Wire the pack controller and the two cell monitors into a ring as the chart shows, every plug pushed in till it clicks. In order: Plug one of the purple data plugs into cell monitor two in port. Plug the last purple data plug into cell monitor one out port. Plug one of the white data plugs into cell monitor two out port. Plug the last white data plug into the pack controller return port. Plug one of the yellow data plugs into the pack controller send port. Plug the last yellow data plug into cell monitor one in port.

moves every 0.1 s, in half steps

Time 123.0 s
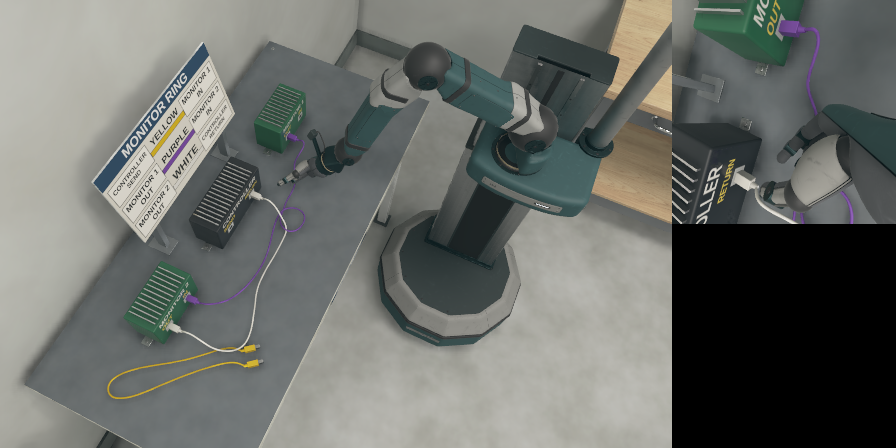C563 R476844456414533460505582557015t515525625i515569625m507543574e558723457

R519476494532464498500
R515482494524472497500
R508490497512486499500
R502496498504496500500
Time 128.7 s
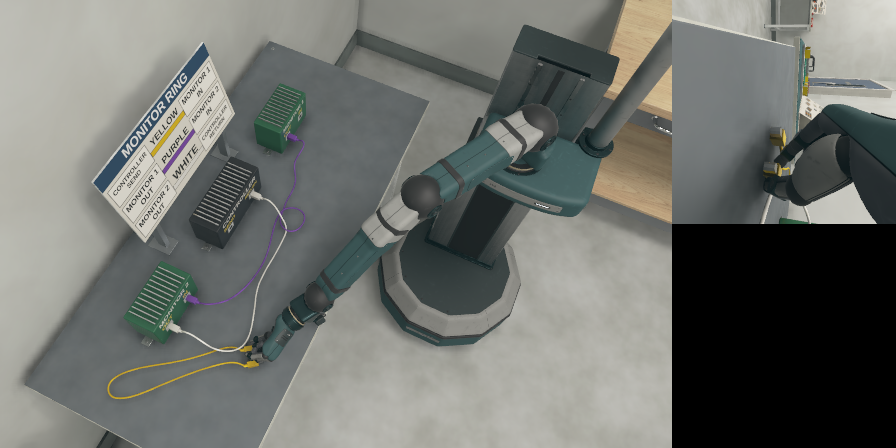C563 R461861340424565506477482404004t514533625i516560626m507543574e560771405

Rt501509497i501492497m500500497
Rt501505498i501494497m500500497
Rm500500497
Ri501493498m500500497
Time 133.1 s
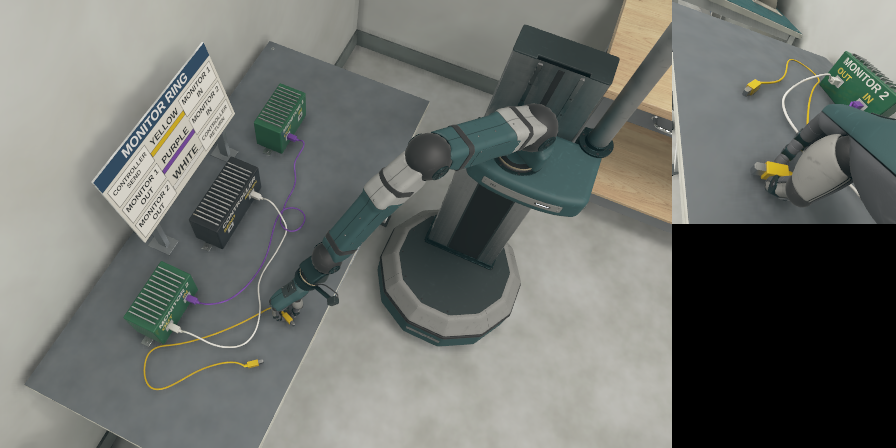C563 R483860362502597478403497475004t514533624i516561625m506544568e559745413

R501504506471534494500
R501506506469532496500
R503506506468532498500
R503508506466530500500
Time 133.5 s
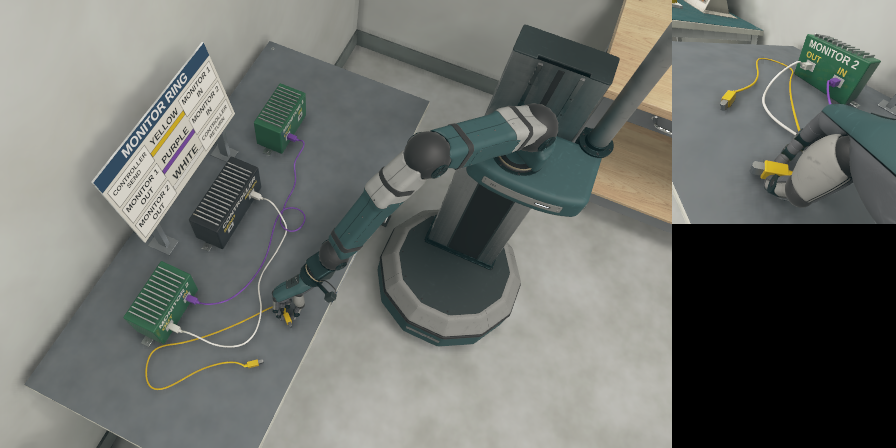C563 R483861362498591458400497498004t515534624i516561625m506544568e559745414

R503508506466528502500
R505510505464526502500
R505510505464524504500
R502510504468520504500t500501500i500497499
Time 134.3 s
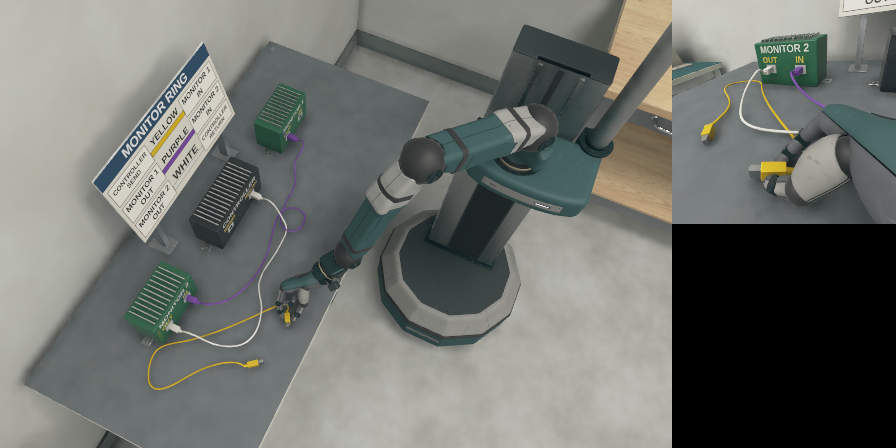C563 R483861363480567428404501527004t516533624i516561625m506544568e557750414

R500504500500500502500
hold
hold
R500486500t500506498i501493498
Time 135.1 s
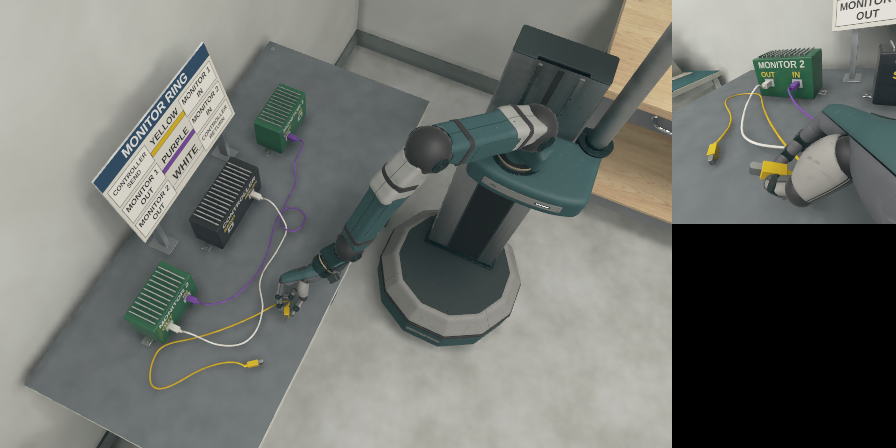C563 R483850365478564426405504531003t515534624i516559625m506544566e559742416

R482444551469532480500
R480450563459540477500
R478458567457544475500t500508498i501493498m500501499
R476474567455546475500t500510497i501492497m500501499
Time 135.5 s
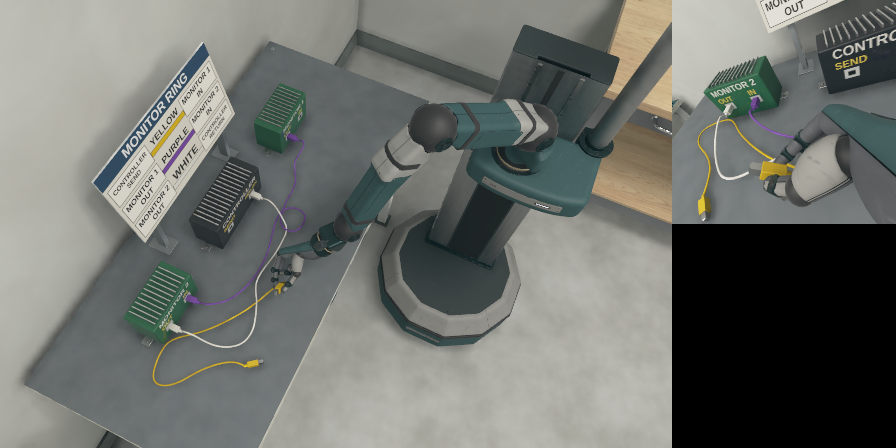C563 R479840376467548419419529551004t515533624i516559625m506544564e560732423

R476490569455546475500t501512497i502490497
R478500569455546477500t501513496i502489496m500500499
R478504567455546479500t501514495i502487495
R478504567453546480500t501514495i502486495
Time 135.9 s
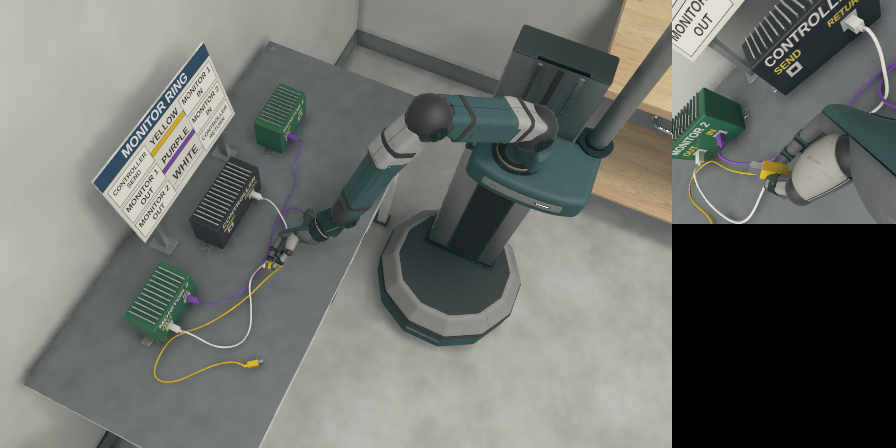C563 R472839393442525422450564558002t515534624i516559625m506545563e558731428

R478506567453546480500
R478512567453546480500
R478520565453546482500
R478530563456546483500
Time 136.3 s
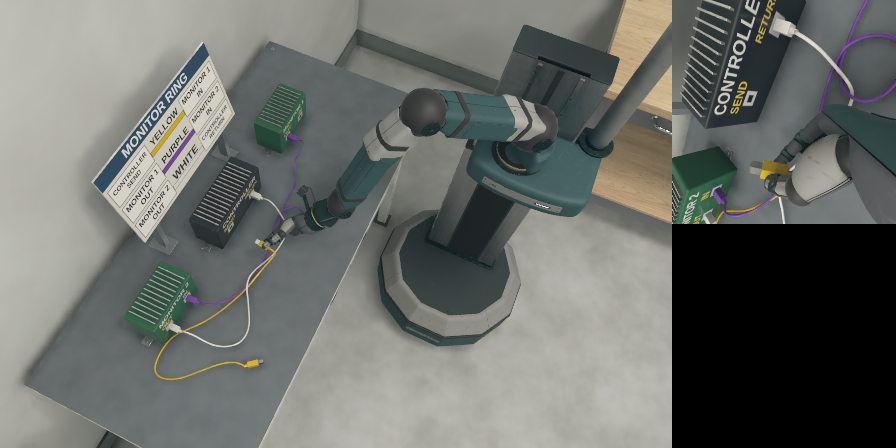C563 R467841407420510441479588543002t515535624i516559625m506545563e556733433

R481534559458542485500
R484532550466536488500
R487524538475528491500
R493514521485516494500
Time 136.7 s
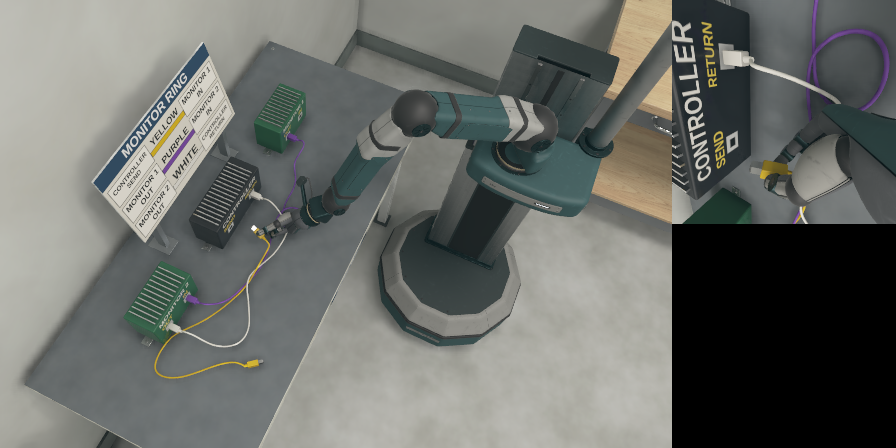C563 R463847417408506460496597524002t515535624i516559625m506545563e552738436

Rt500509497i501491497
R500500502t500505498i501495498
hold
R502498500
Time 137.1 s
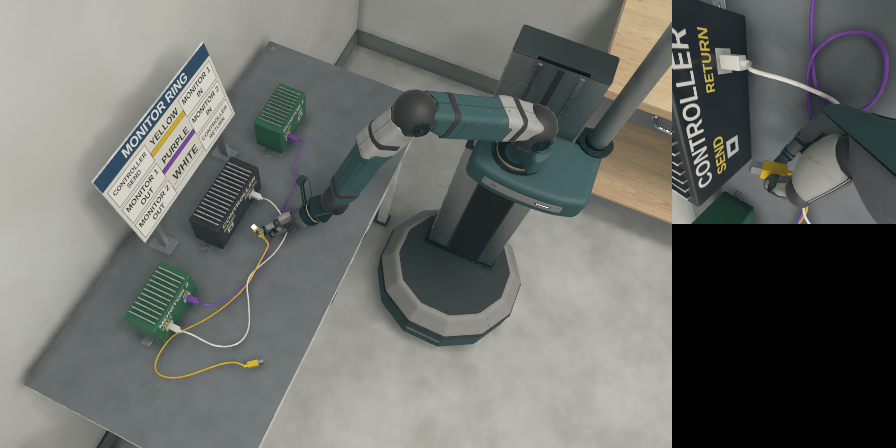C563 R463848418408506461496597523003t515534624i516559625m506545563e552738437

R511492495500498500500t500506499
R523484487
R527478487500496500500
R527480489
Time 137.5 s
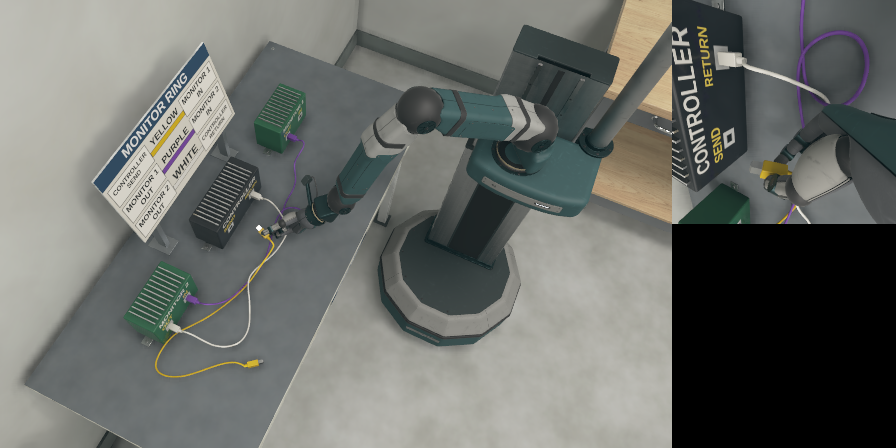C563 R468844415409506459496597523003t515534624i516560625m506545563e554735436

R515488492500498500500
R505496495
hold
hold
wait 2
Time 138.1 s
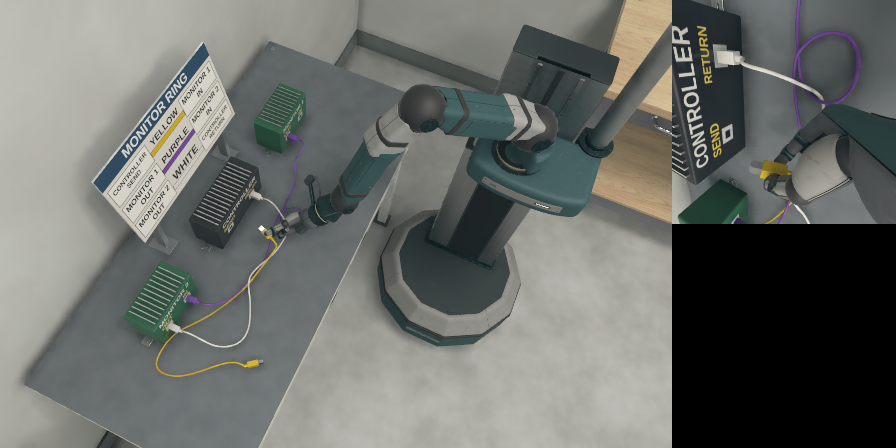C563 R469843414409506459496597523003t515534624i516560625m506545563e555733435

B498500500
B489500500
B475500500
B461500500
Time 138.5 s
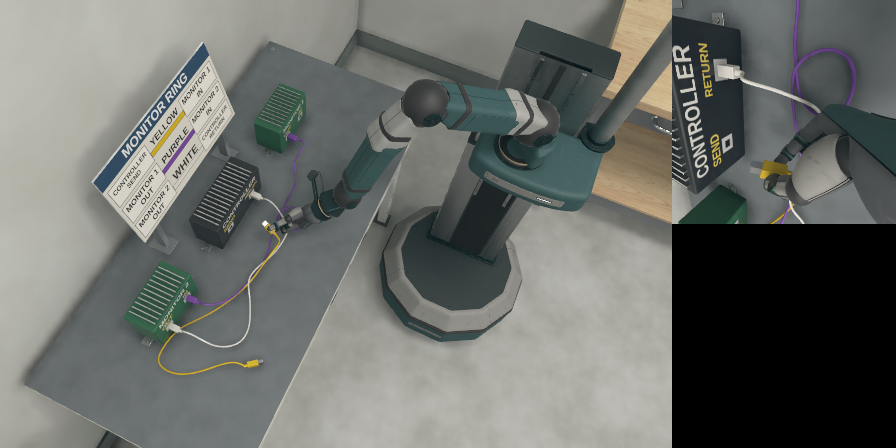C563 R472843421409506459496597523003t515534624i516560625m506545563e557733440

B451500500
B445500500
B444500500
B447500500
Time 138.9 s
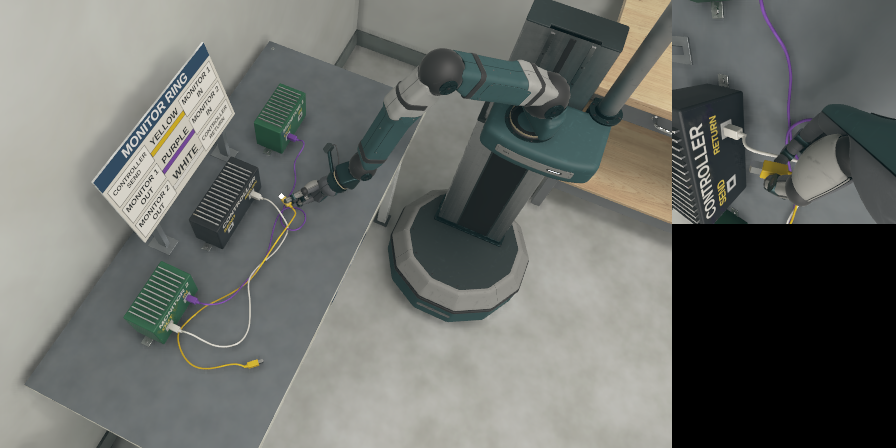C563 R482843443409506459496597523003t515534624i516560625m506545563e567733461

R500500500 B456500500
B469500500
B484500500
hold
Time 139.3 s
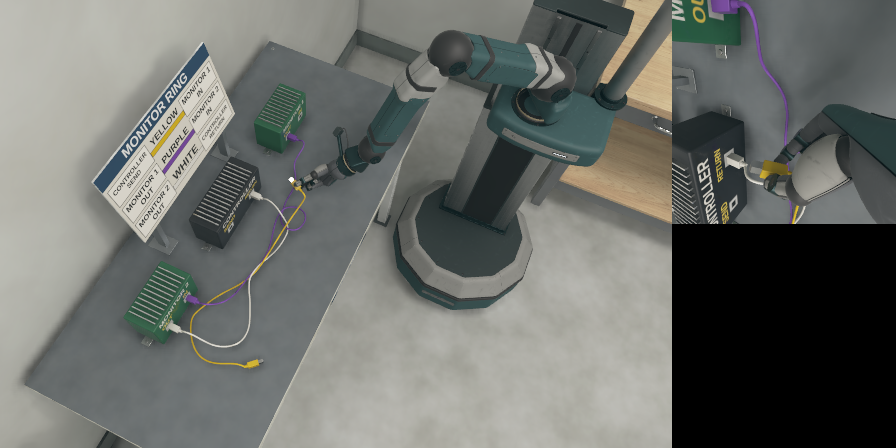C563 R487843453409506459496597523003t515534624i516560625m506545563e573733474

hold
hold
hold
hold
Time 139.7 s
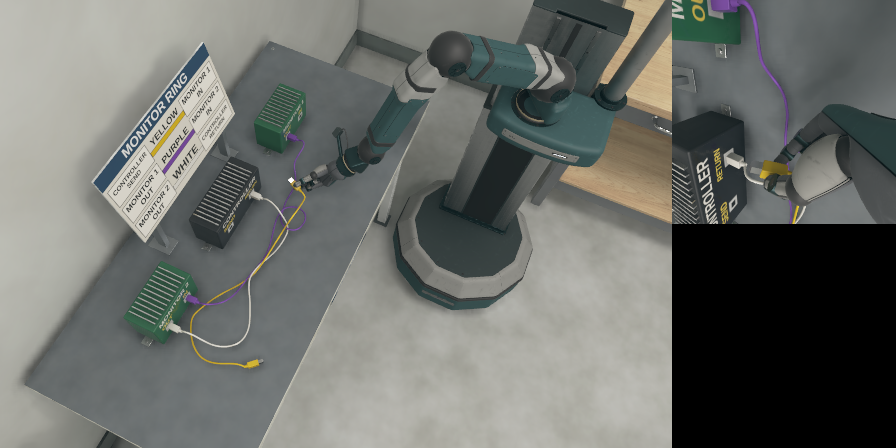C563 R487843453409506459496597523003t515534624i516560625m506545563e573733474

hold
hold
hold
hold
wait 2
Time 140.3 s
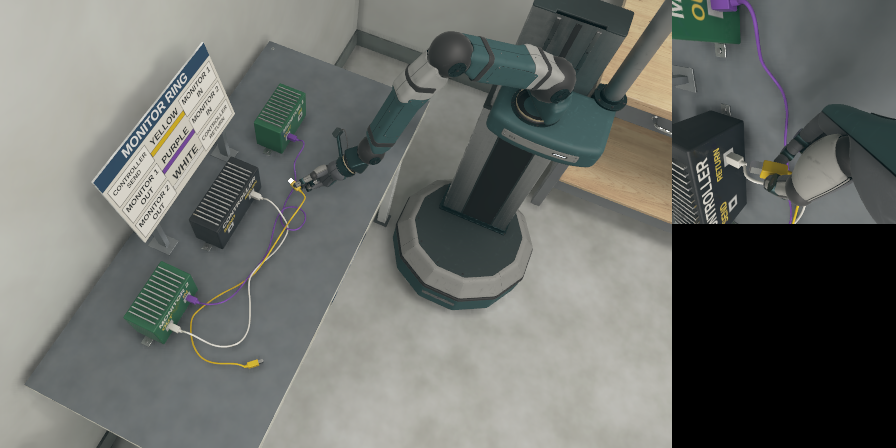C563 R487843453409506459496597523003t515534624i516560625m506545563e573733474

Rt506505499m500500501
Rt507505499
hold
Rt503505498i500495499
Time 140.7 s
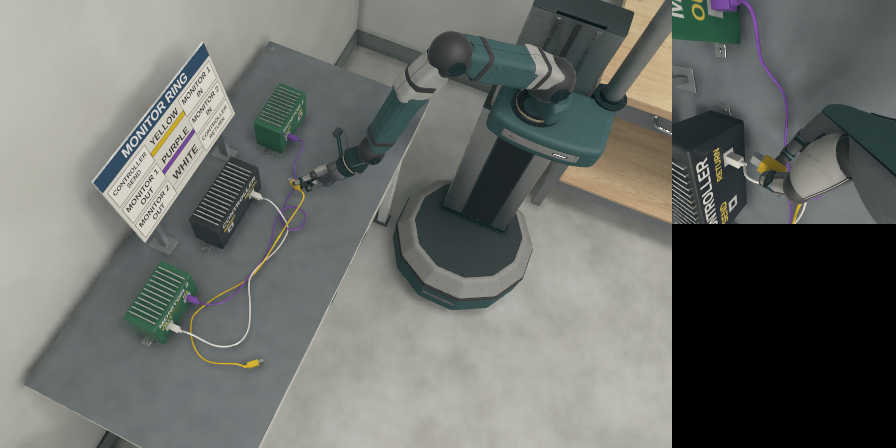C563 R487843453409506459496597523003t522534624i516559625m506545564e573733474

hold
Rt499504499
hold
hold
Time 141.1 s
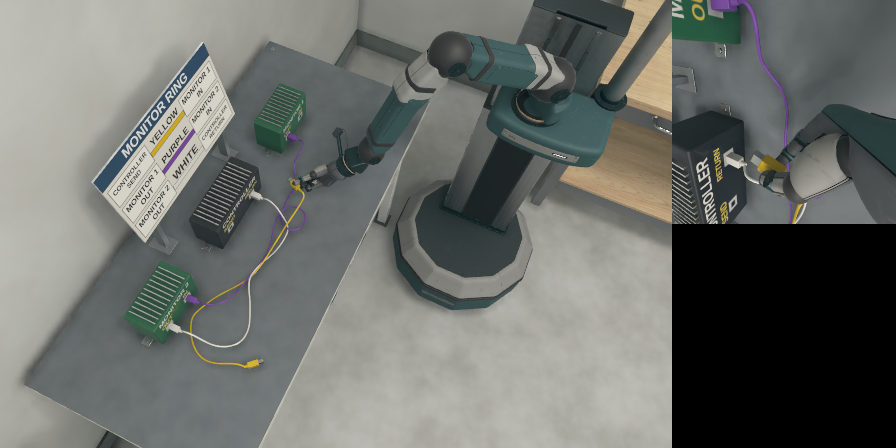C563 R487843453409506459496597523003t522534624i516559625m506545564e573733474

hold
hold
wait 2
Rt504504499
Rt505503499
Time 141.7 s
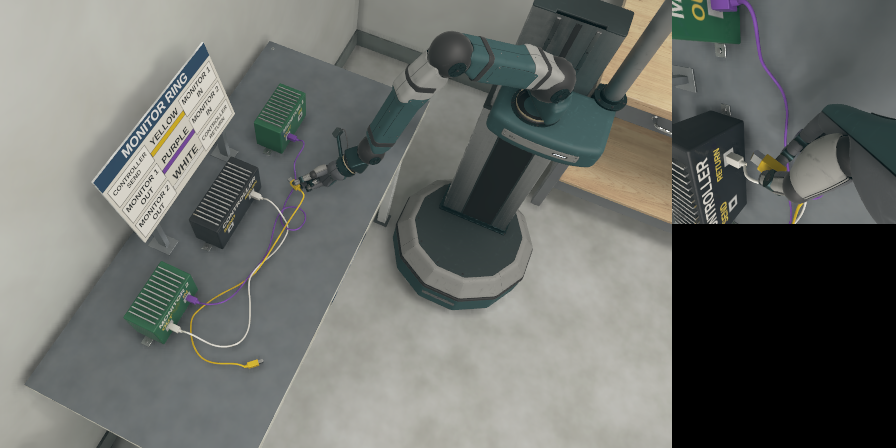C563 R487843453409506459496597523003t523534624i516559625m506545564e573733474

Rt506503499
hold
Rt500503499i501497499
Rt496502500
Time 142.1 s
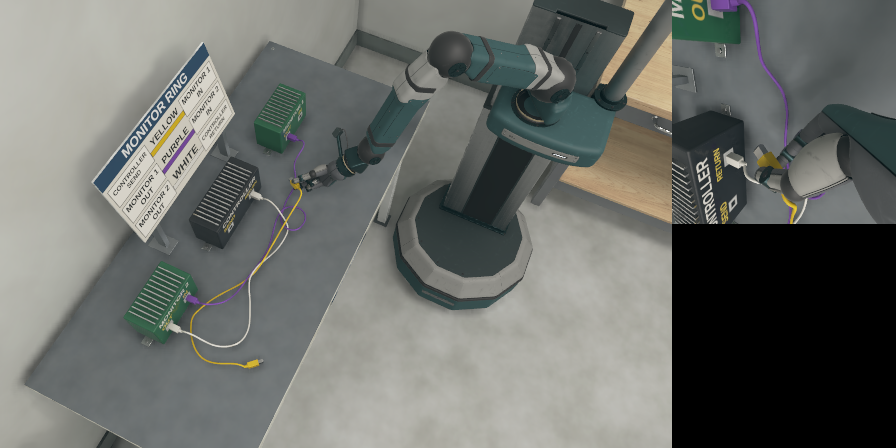C563 R487843453409506459496597523002t528535624i516558625m506545564e573733474

hold
hold
hold
hold
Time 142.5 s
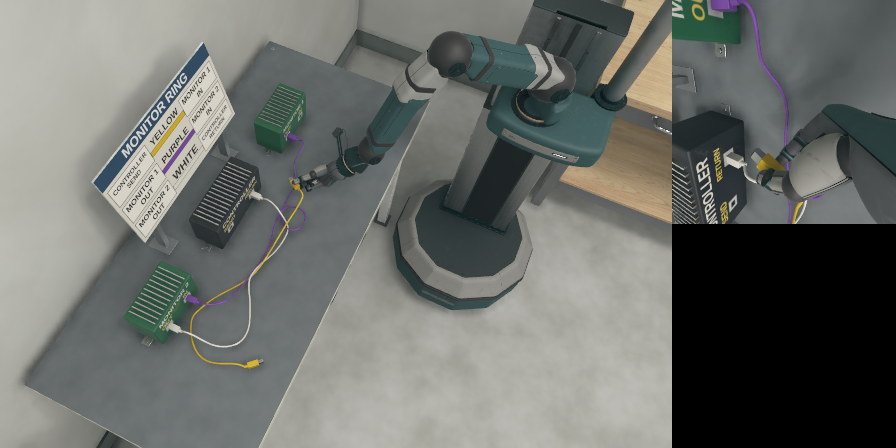C563 R487843453409506459496597523003t524534625i516558625m506545564e573733474

R497494490512490503500
R493490479525478503500
R490484469535468504500
R489482461541460507500
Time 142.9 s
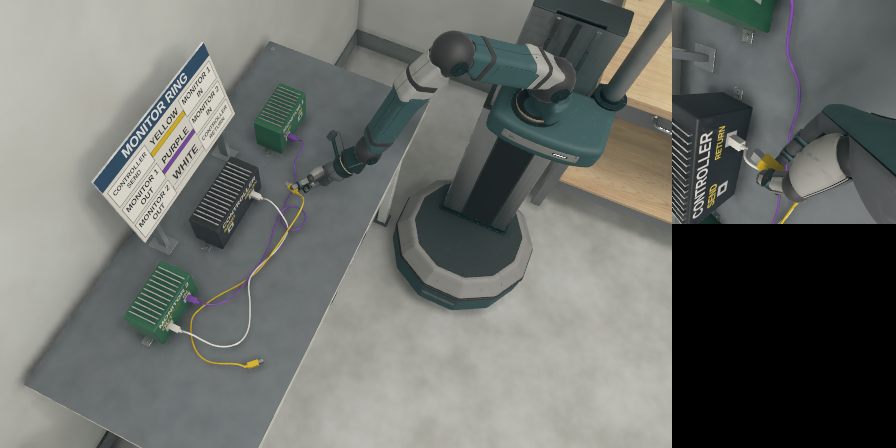C563 R485841447418513444487590541003t524534625i516558625m506545564e574732473

R487480457545456509500
R484480456547454508500
R484484454549452508500
R486488451549450508500
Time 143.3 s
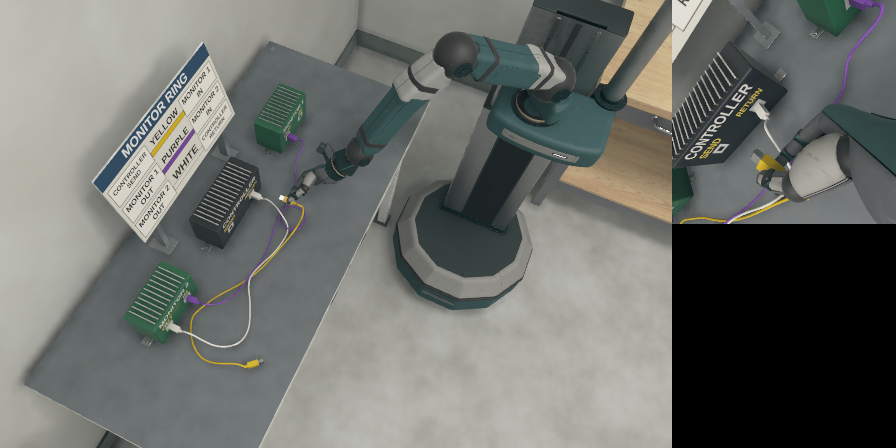C563 R483838436440533427463570561003t524534625i516558625m506545564e575730471

R486492449547450508500
R484494450545450509500
R484494450546450511500
R485494447544448511500
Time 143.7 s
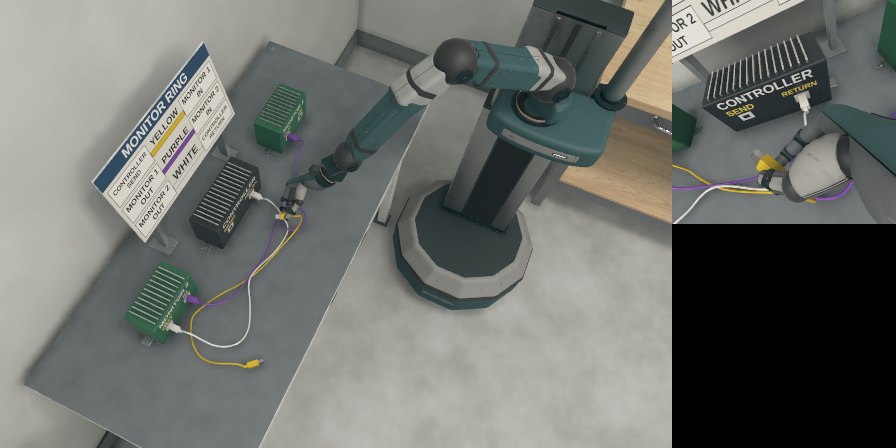C563 R481837427463553424438547563003t524534625i516558625m506545564e575732468

R485494447544448511500
R485494447544448511500
R487500445544448511500
R487508445542446511500
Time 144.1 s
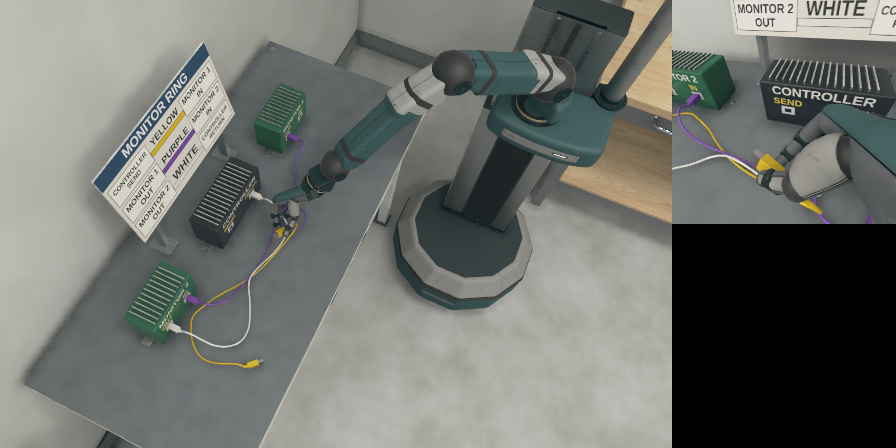C563 R478838414489578438411520540003t524534625i516558625m506545564e574737464

R487518445542446511500
R487530443540446511500
R489538445538446511500
R491544447536448514500
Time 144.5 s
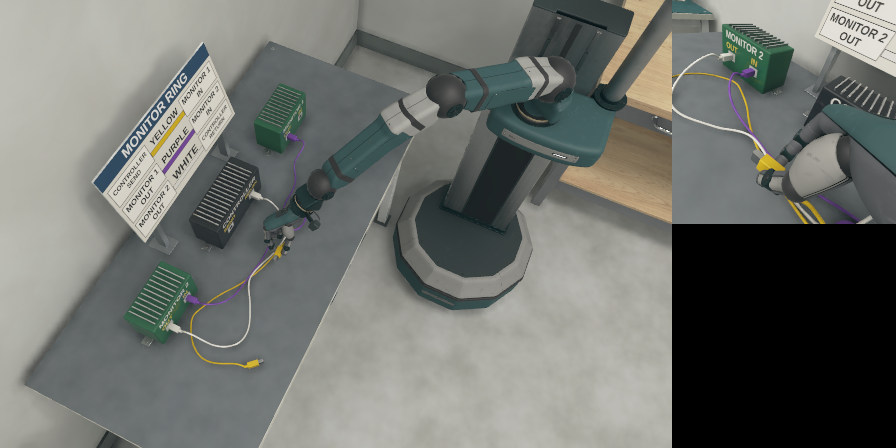C563 R476846403503593463400505504003t524534625i516558625m506545564e572749458

R492544455530456512500
R494540465523466509500
R498534480513480504500
R501530492504492501500
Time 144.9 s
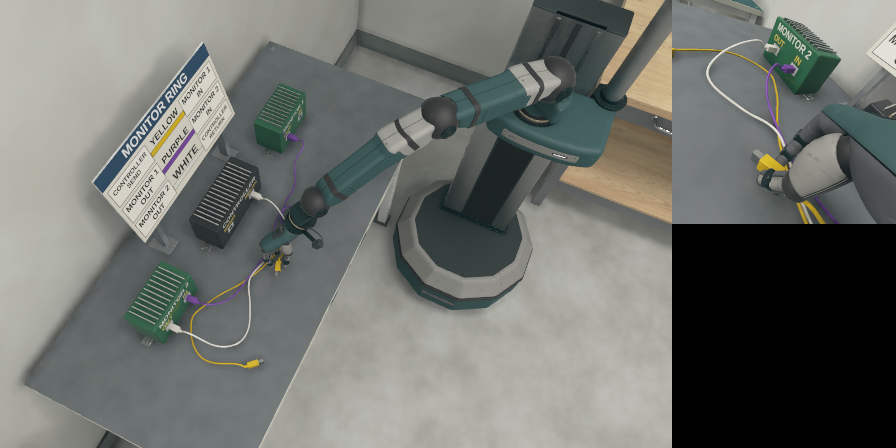C563 R475854398504597477401501483003t524534625i516558625m506545564e571764454

R500524496500498502500
R500522498
R500520500
R500520500
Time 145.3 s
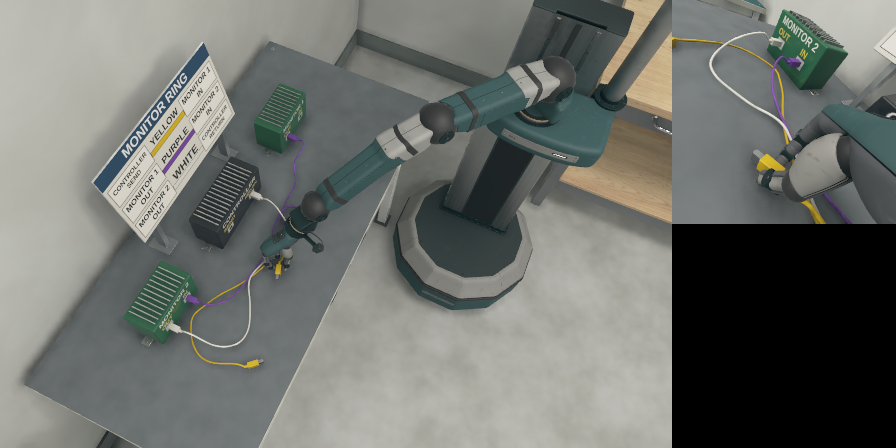C563 R475859397504597478402500482003t524534625i516558625m506545564e571769454

R500512500
hold
hold
Rt500502499i500498499
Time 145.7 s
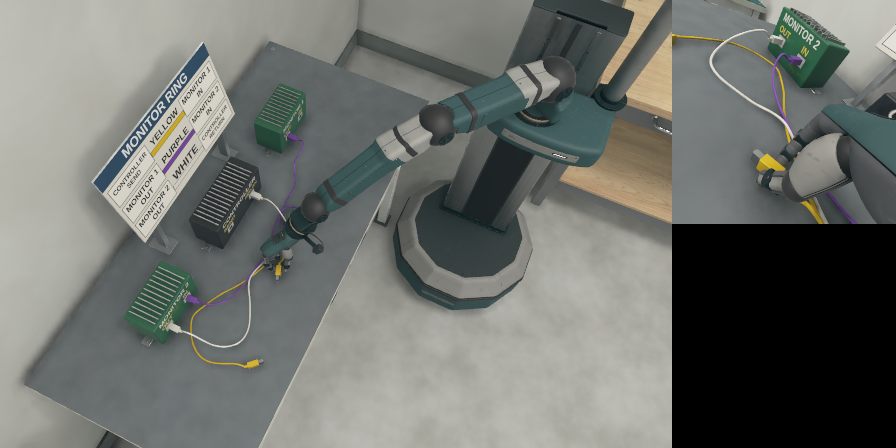C563 R475860397504597477402500482003t524534625i516558625m506545564e571770454

Rt500501500i500499500
Rt500499500i500501500
Rt500497500i500503500
Rt500495500i500505500
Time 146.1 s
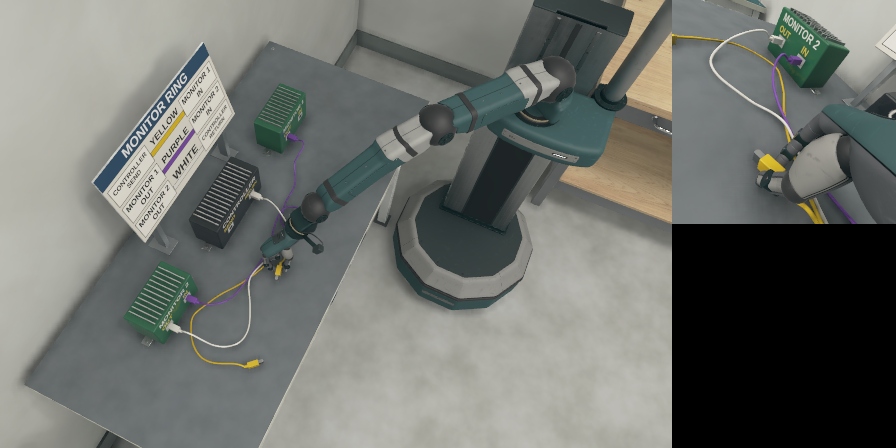C563 R475860397504597477402500482006t525532625i516560625m506545564e571770454

Rt495492500i499509501m500500502
Rt493494500i499507501m500497505
Rt493497500m500499504
Rt495499500m500498505
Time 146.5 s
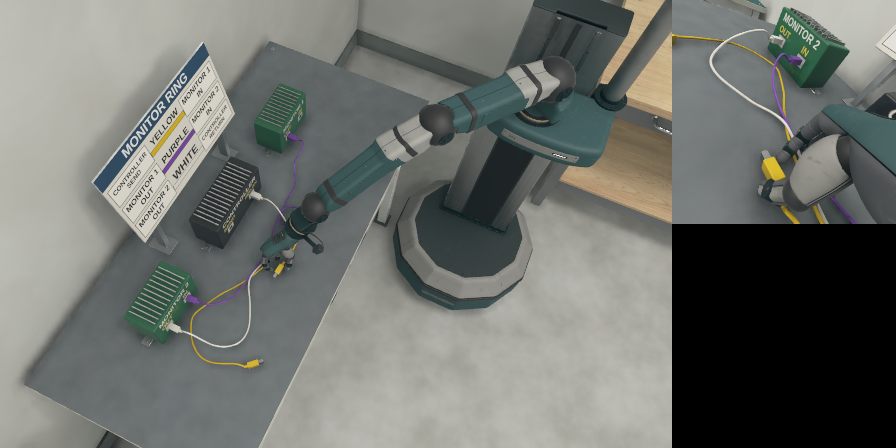C563 R475860397504597477402500482015t518525625i516568626m506543568e571770454

Rm500499504
Rt498500500
Rm500500502
Rm500501502
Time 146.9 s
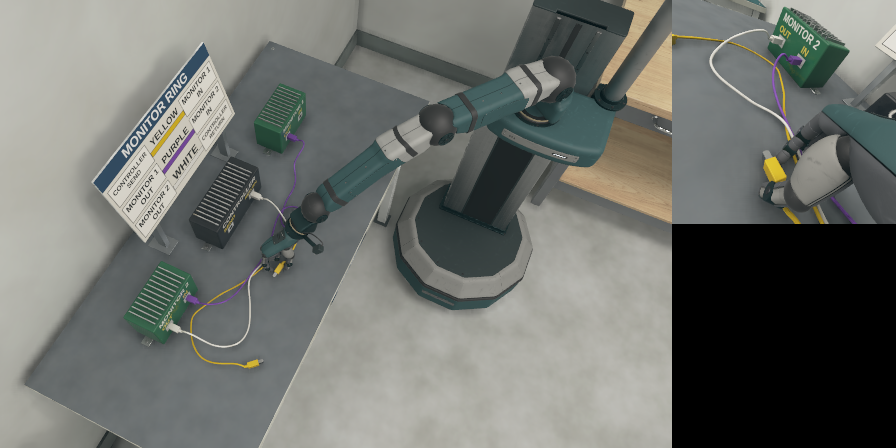C563 R475860397504597477402500482015t516525625i516568626m506542572e571770454

hold
R500498500
R500488500m500501502
R500476500
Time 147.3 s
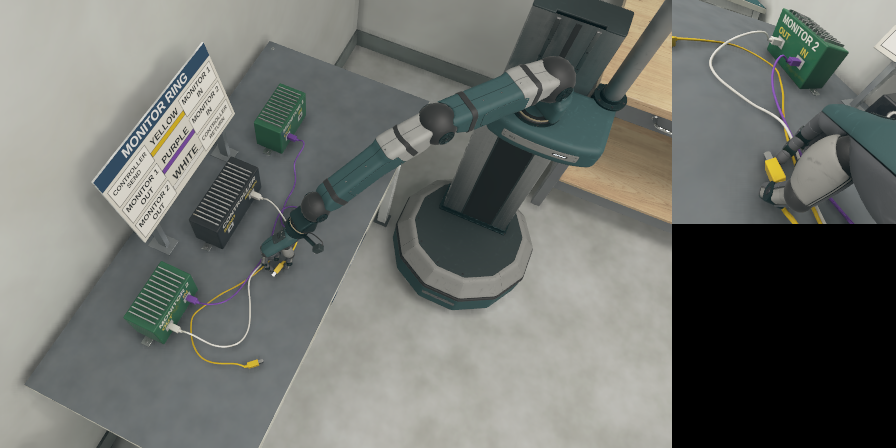C563 R475859397504597477402500482016t516525625i516568626m506543574e571769454

R500464504
R501456510
R500444518502502500500
R501436524
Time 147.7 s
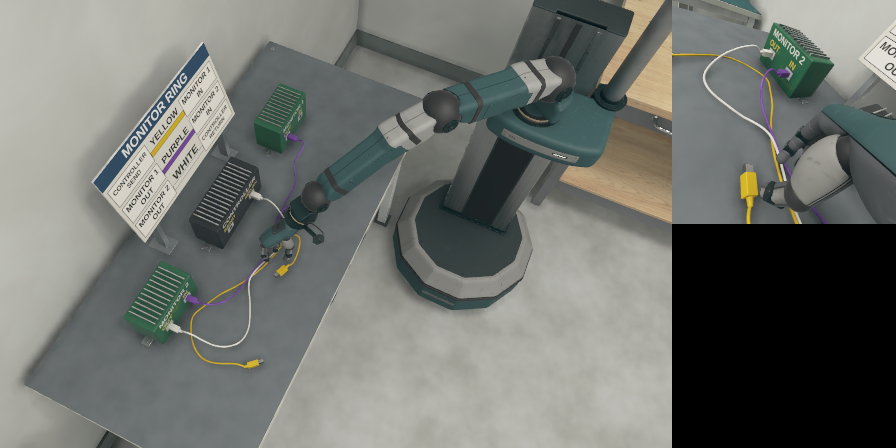C563 R475848400504597478401500483016t516525625i516568626m506543574e571759455

R503442524500504500500
R502454520
R499474512
hold
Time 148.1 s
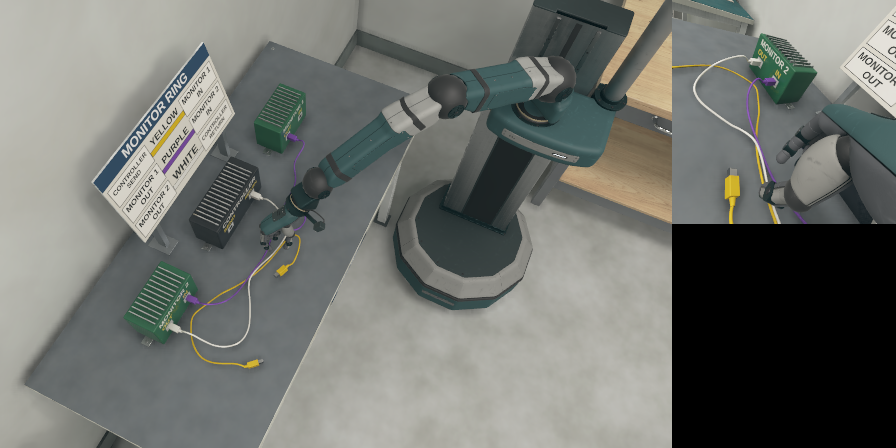C563 R475840404503597478401499485016t516525625i516568626m506543574e573749457

hold
hold
R509498521502500500500
R518496544504500501500
R524492566506498503500
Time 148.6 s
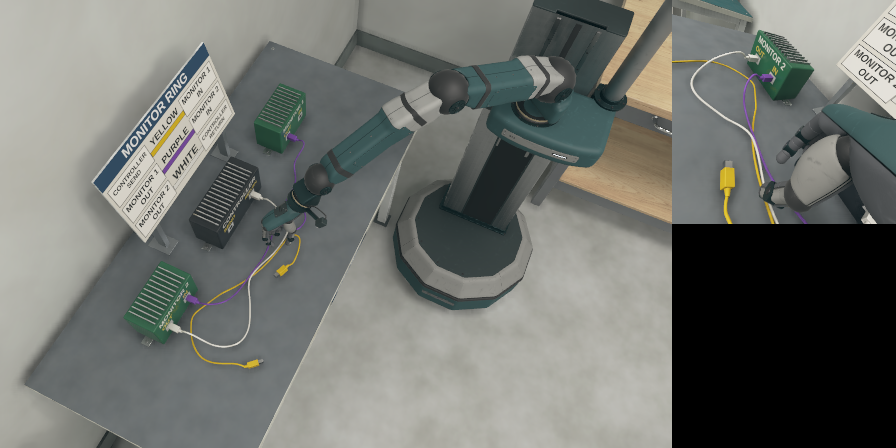C563 R477840408503598479401499485016t516525625i516568626m506543574e573745459

R528492581508498503500
R531492591508498503500
R532492595510500503500
R532492597510500503500
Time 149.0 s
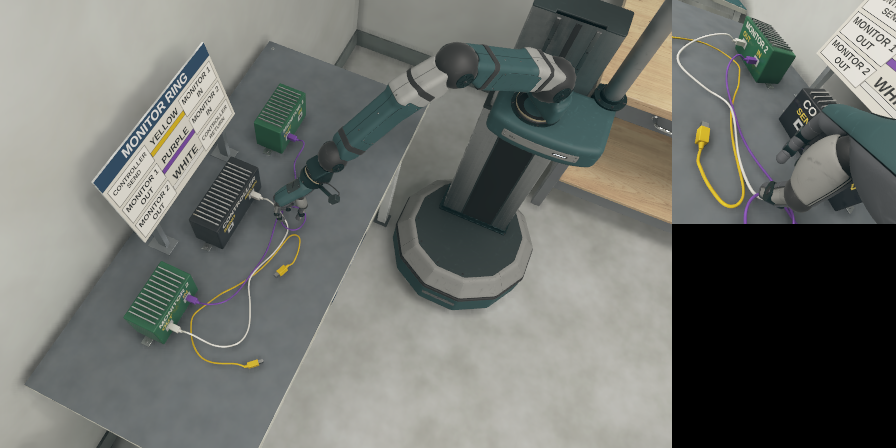C563 R484838428499599485401497484016t516525625i516568626m506543574e576731467

R532494597510500503500
R532494597510500503500
R532494597510502503500
R532494597510502503500
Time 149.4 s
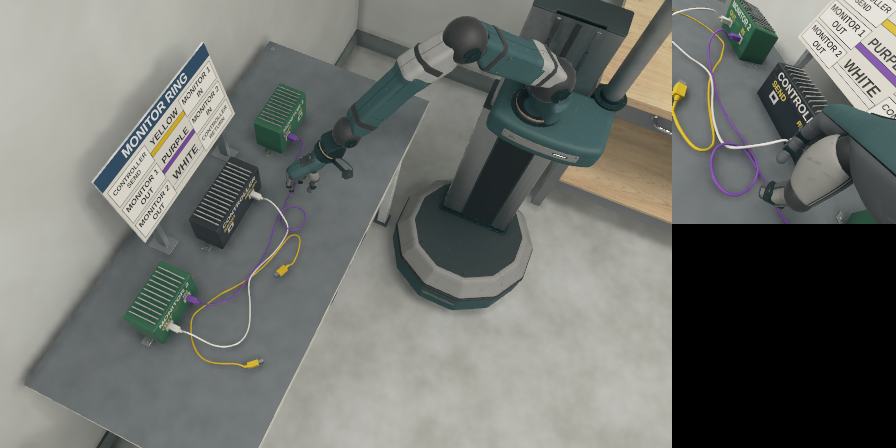C563 R491836449496600493401495484016t516525625i516568626m506543574e579722476

R532494599512502501500
R532494599512502501500
R532494597510504501500
R532494597510504501500
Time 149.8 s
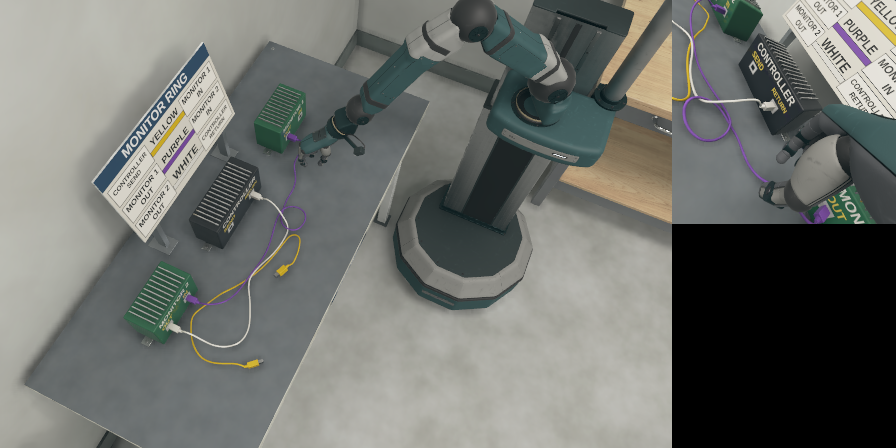C563 R498835470494600501401495486016t516525625i516568626m506543574e583715484

R532494599512504501500
R533496601510506501500
R533496601510506501500
R532494599512506501500
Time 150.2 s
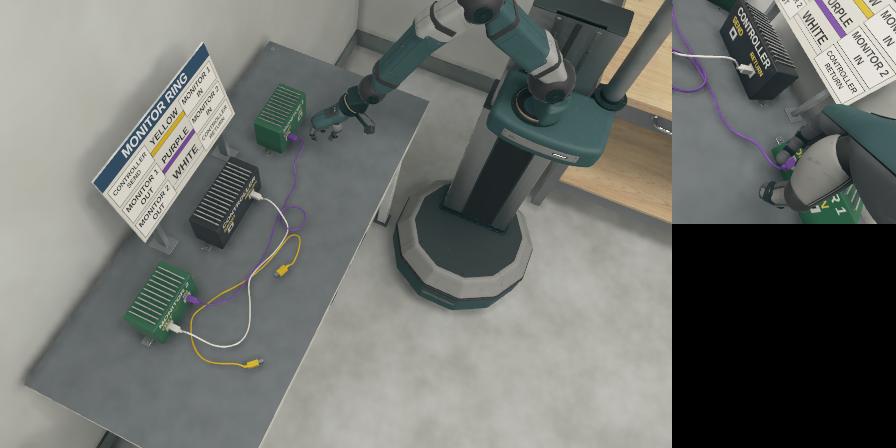C563 R505834491493599509401494489016t516525625i516568626m506543574e587711493

R532494599512506499500
R533494601512508499500
R531494601512508499500
R532494599512508499500
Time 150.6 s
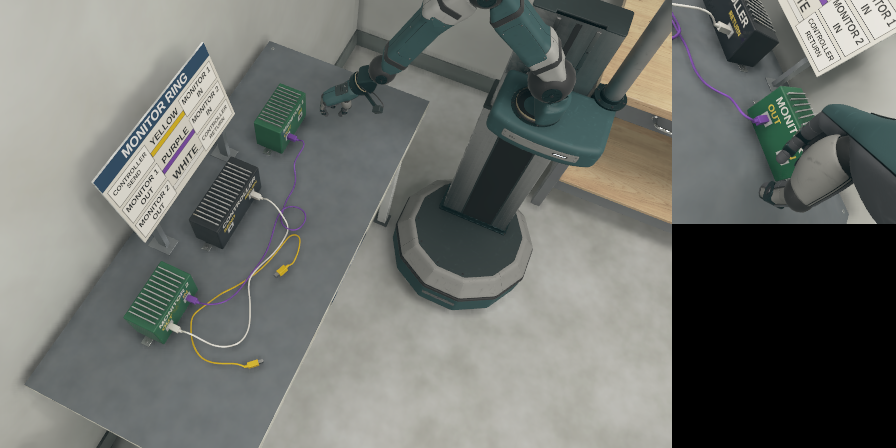C563 R512833513494598517400495494016t516525625i516568626m506543574e590708501

R533494601512508499500
R533494601512508499500
R533496601512508497500
R534494601512508497500
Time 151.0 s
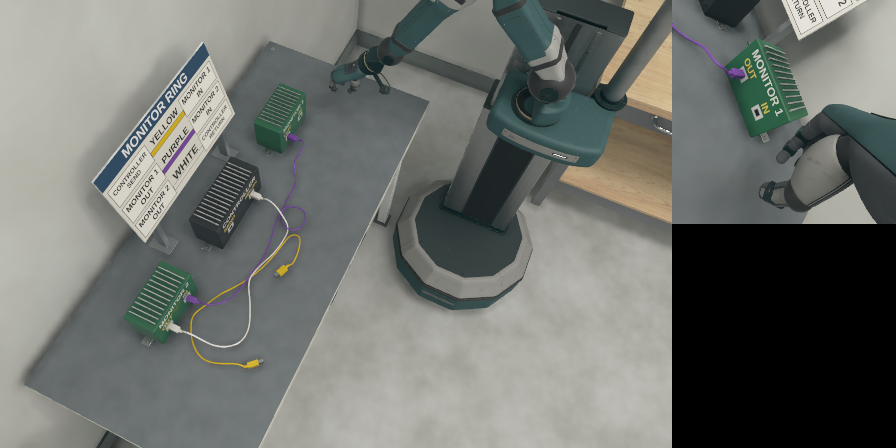C563 R518831534497597526400497500016t516525625i516568626m506543574e594706510

R534494599510508497500
R532494597510508497500
R529494591510508497500
R526496577508506497500
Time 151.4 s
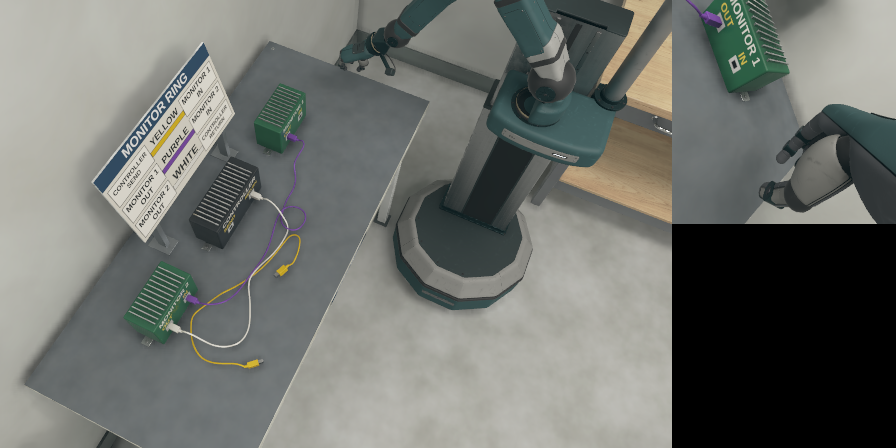C563 R525830554501595533400499506016t516525625i516568626m506543574e597706517

R519496558506504497500
R512498533504502498500
R506500513
hold
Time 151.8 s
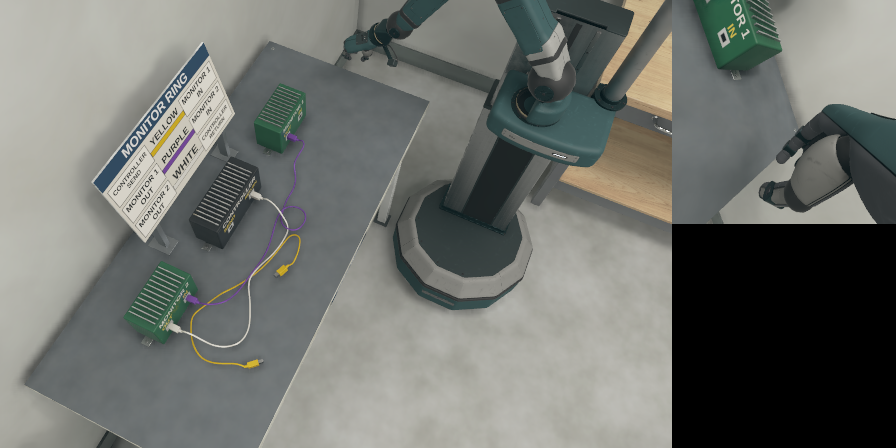C563 R528830562503594535400500508016t516525625i516568626m506543574e598706520

hold
hold
B502500500
B506500500
